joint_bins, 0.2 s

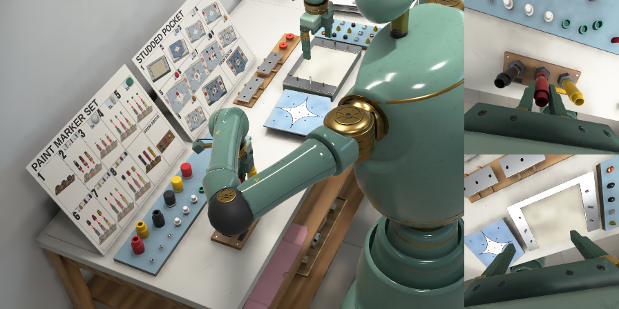R joints 103 54 -90 115 126 -110 96, 466 -242 144, 0 0 -100, 0 -100 0, 110. L joints 99 77 -95 135 116 -103 100, 365 312 101, 0 0 -100, 17 -98 0, 25. Torso joints 248. Base. Camera -441 1212 1379, 48 -54 -69, -81 -58 -11

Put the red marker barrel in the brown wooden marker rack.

128 128 128 128 128 128 128 255 126 128 127 128 126 130 127 1 128 128 128 128
